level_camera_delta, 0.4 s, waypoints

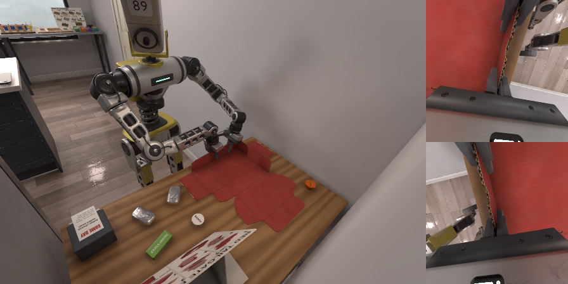R 76 738 822, 22 97 13, 63 -4 -78, 3. L 148 736 881, -18 96 -20, -64 4 77, 3. Base. Camera 1567, 5 61 79, 100 -8 0

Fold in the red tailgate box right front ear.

R500500499501500500525 L500500500500499500497
